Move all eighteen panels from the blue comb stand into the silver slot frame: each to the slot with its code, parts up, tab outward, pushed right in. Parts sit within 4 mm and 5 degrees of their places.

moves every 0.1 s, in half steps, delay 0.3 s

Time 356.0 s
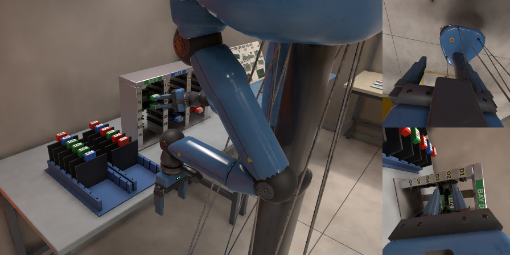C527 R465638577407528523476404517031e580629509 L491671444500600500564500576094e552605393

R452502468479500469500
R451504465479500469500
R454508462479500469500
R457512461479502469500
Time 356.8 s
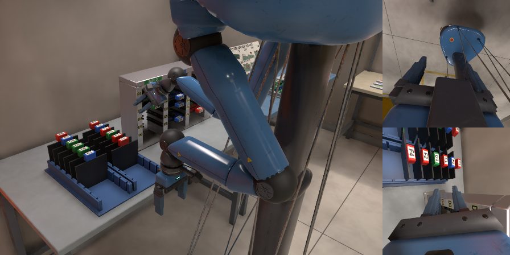C527 R447640563429570508439433542031e556627524 L491671444500600500564500576094e551605393

R470522453484506469500
R475524446484506469500
R482526445484508469500
R489532443482508468500
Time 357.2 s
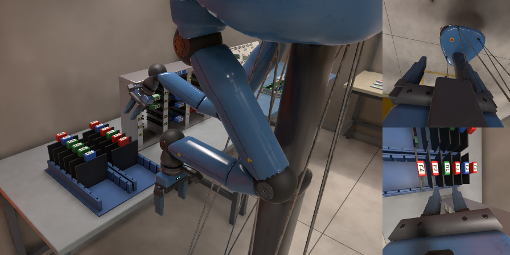C527 R438646552451587499426459554031e540622528 L491671444500600500564500576094e551605393

R496536441484508469500
R502534452488508474500
R506528466490506481500
R506518479493504489500
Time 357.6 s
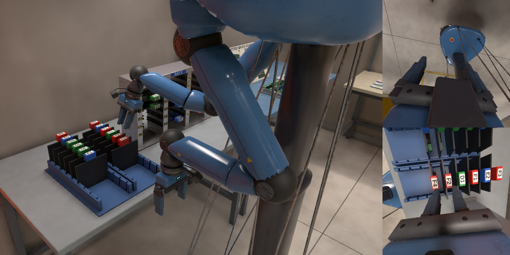C527 R434653539474596490423486562031e527615527 L491671444500600500564500576094e551605393

R502508488496502494500
hold
hold
hold
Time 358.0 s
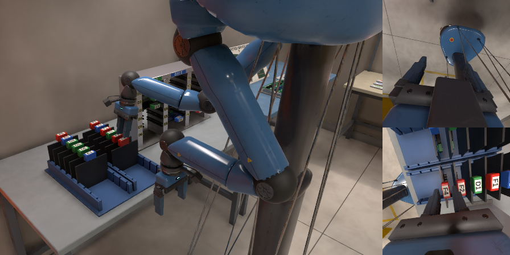C527 R435658532486598485425499566031e522612526 L491671444500600500564500576094e551605393

R503506499
R503514497
R503528497
R500536500
R500532500
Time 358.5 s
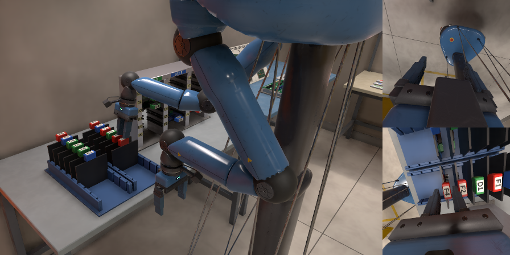C527 R436659532486598484425500566031e521612526 L491671444500600500564500576094e552605393

R500520500502498501469
R500512500
R500504500500500500500
hold
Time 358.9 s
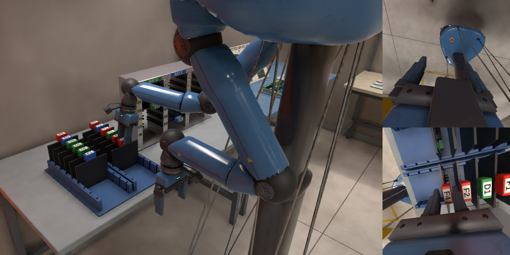C527 R436666532486598484425500566031e522613526 L491671444500600500564500576094e552605393

R500500500
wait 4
R500472500
R500442500
R500416500
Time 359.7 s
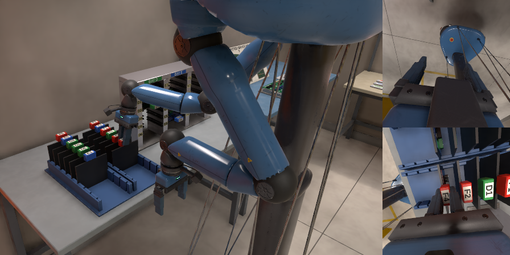C527 R436667532486598484424500565020e522613525 L491671444500600500564500576094e552605393

R505408504
R528436523497494508500
R555476543497488514500
R573502558500488519500
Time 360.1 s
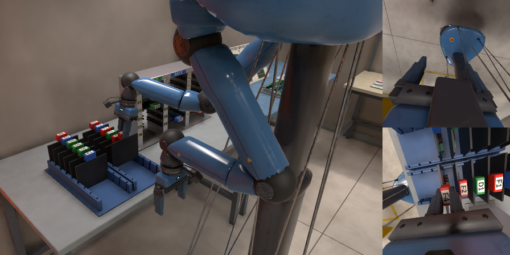C527 R436659532486598484424500565020e522612526 L491671444500600500564500576094e552605393

R581508565501490522500
R584514568504494523500
R580518567508496524500
R579520565511498523500
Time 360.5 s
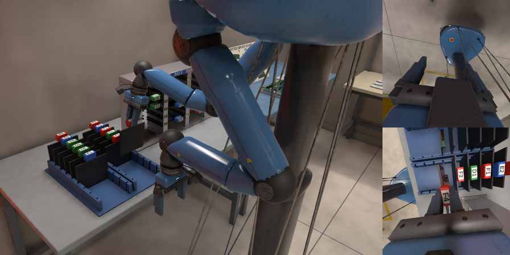C527 R446648540478596482421493560020e531618528 L491671444500600500564500576094e552605393

R579522563513500524500
R579526563514500526500
R579528563518500528500
R579530563520500526500
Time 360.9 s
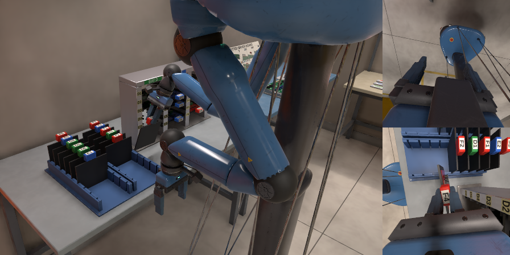C527 R464652555461591486421475557020e553626527 L491671444500600500564500576094e552605393

R577532564520502526500
R575534563520502526500
R575538563521502525500
R577538564520504522500
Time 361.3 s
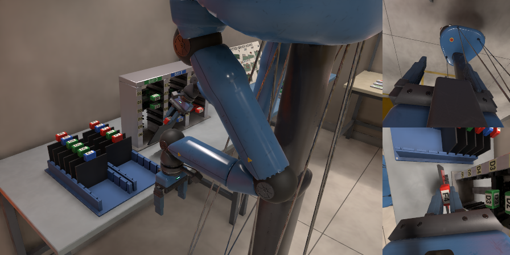C527 R481658570442582496429452552020e571629518 L491671444500600500564500576094e552605393

R579532563518506519500
R584524562518506521500
R586516561517506523500
R588504562521508525500
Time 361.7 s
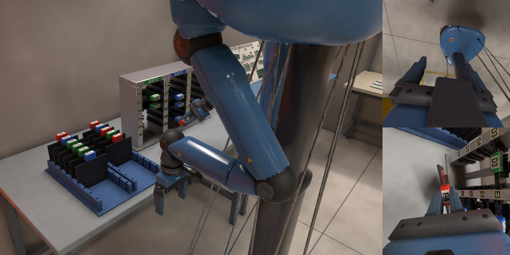C527 R498666584427568508441432544020e578629508 L491671444500600500564500576094e552605393

R585492560523508523500
R577484558525508524500
R568480559527508525500
R560476562527508525500
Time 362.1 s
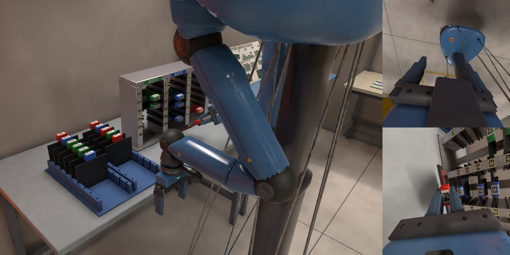C527 R517670598417552521457417536020e575629506 L491671444500600500564500576094e552605393

R554474568525508524500
R544474578525510524500
R535474585525512524500
R527478578518512521500
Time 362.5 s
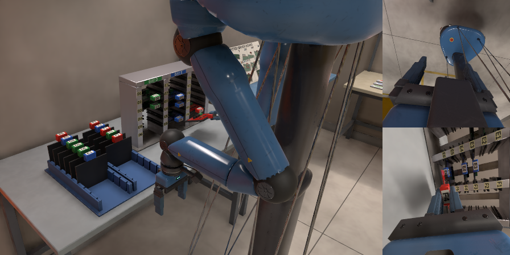C527 R533666611411529535476405520020e574630514 L491671444500600500564500576094e552605393

R520482562512510515500
R510488538507506509500
R504492518504504506500
hold
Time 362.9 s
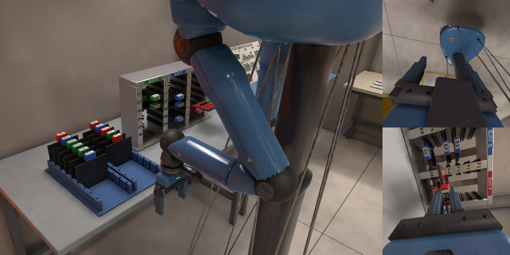C527 R541660629411506545495400504020e577628529 L491671444500600500564500576094e552605393

R500496500502500501500
R500498500
hold
R497500501
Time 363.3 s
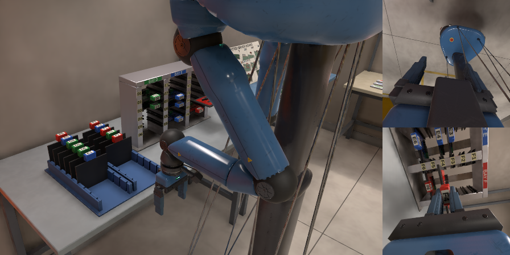C527 R543659634413500548500400500020e578627534 L491671444500600500564500576094e552605393

R487498512
R472496526
R450496544
R435498557
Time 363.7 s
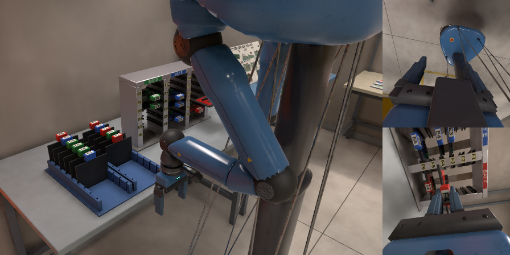C527 R543659635412500548500400500020e578627534 L491671444500600500564500576094e552605393

R426500565
R426500565
R438498554
R457498538
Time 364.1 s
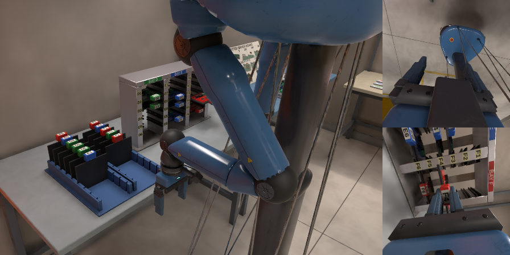C527 R532658644412500548500400500020e577625543 L491671444500600500564500576094e552605393

R475498521
R488498510500500500515
R497498503500500500511
R500498500
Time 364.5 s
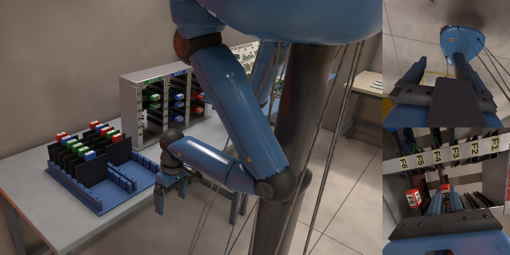C527 R518659655412500548500400500020e573619557 L491671445500600500564500576094e552605393

hold
hold
hold
hold
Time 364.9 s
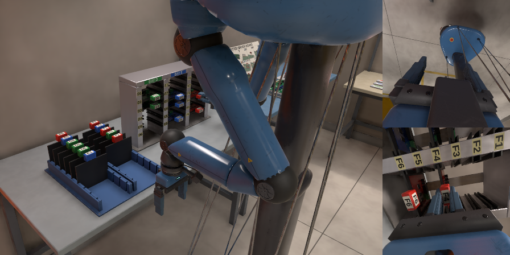C527 R517658657412500548500400500020e572618559 L491671444500600500564500576094e552605393

hold
hold
R501500498
hold
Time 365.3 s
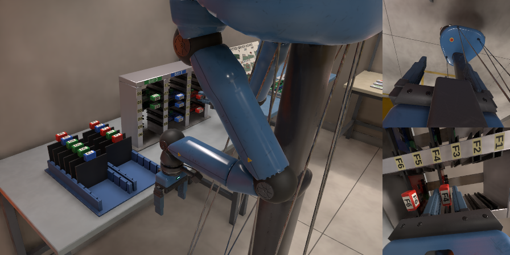C527 R517658657412500548500400500031e572618559 L491671444500600500564500576094e551605393

hold
hold
R525500479
R542500455498500499500
R517498434491500495500
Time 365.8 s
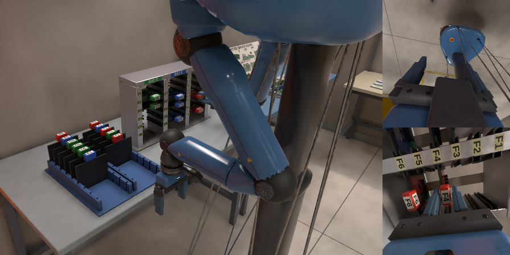C527 R517658656412500548500400500031e572618559 L491671444500600500564500576094e551605393

R482494421486498491500
R464492412481498489500
R454492405479498486500
R447490404480498484500
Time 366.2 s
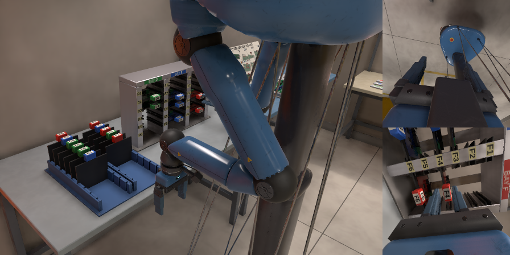C527 R522659648412503548498400503031e574624546 L491671445500600500564500576094e551605393

R445490406479496482500
R444490408480496480500
R441488411482494481500
R438488412480492480500
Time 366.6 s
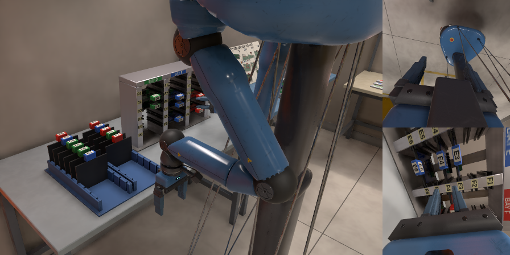C527 R512657627413521545486403518031e573629523 L491671444500600500564500576094e551605393

R436488413480492478500
R430486417480492478500
R426486422478492477500
R423486425477494475500
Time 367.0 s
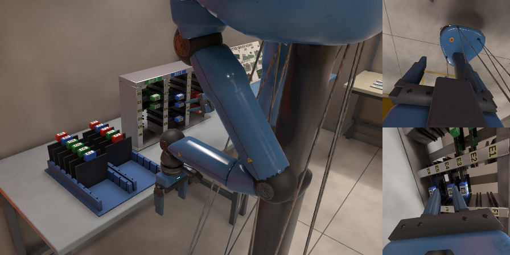C527 R501655609416538539472409530031e576629510 L491671444500600500564500576094e551605393

R421486429476496472500
R419486430476496472500
R419486430476496472500
R419490430474498472500
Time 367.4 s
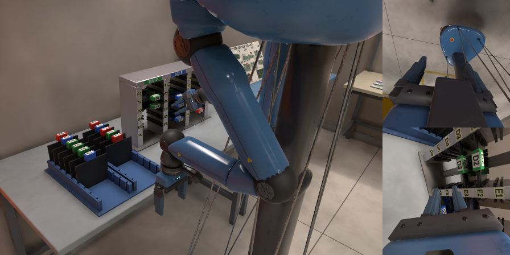C527 R486652591423558527455421541031e577629512 L491671444500600500564500576094e551605393

R420490428477498470500
R422492427479498471500
R422496427480500472500
R422506427481500470500
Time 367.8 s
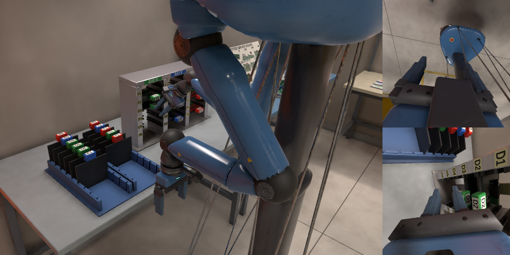C527 R466649573440579512437444554031e563629523 L491671444500600500564500576094e551605393

R423514430483500470500
R424524434484500473500
R422534438484502475500
R434536446485504477500
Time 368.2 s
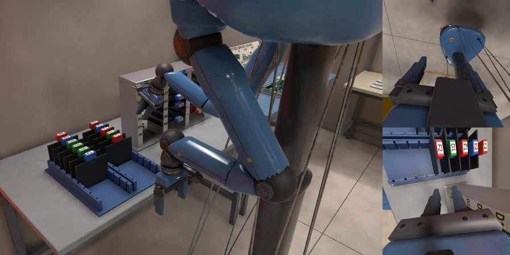C527 R449649557460592499427468560031e542622529 L491671444500600500564500576094e551605393

R451530459486504480500
R470520472490502488500
R486510486494502494500
R496504494
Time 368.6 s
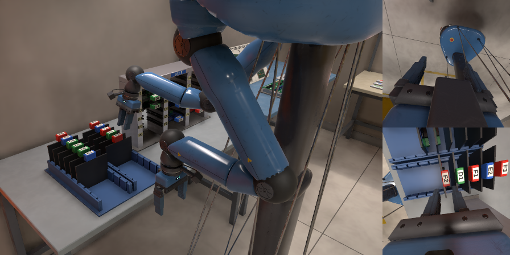C527 R432656543480597489424491564031e521611529 L491671444500600500564500576094e551605392

hold
hold
hold
hold
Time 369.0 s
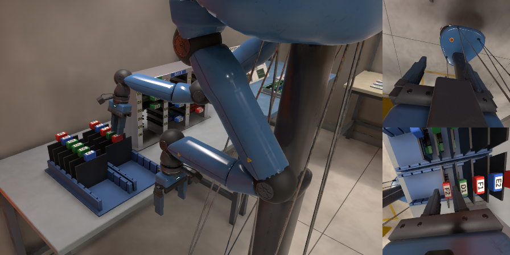C527 R428659539487598484425500566031e514605530 L491671444500600500564500576094e551605393

hold
hold
R497500501
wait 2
R500502500
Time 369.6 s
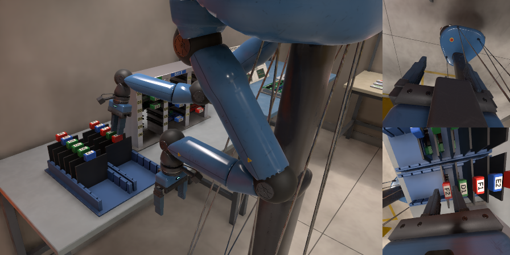C527 R428659539486598484425500566031e514605530 L491671444500600500564500576094e552605393

R502522501
R502542501
R502538501
R500522500500500500469
